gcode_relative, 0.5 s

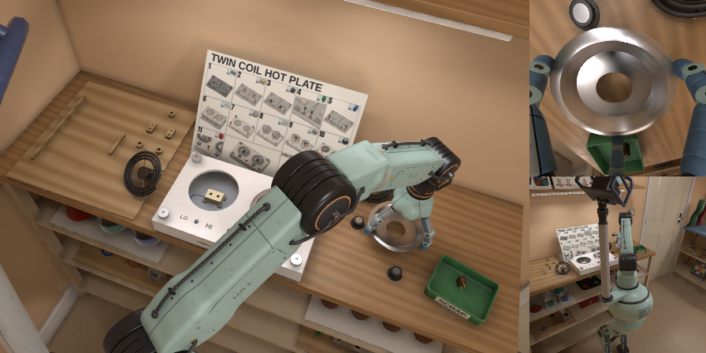R 502 -366 64, 1 0 -100, 54 -84 0, 137, tips 0 -83 146, 64 36 146, -64 36 146. Base. Camera -177 -218 1030, 57 17 -80, 35 -94 5

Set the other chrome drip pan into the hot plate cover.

G91 G1 X-47.2 Y106.5 Z26.6 A-0.2 B-0.1 C28.4 S122.4
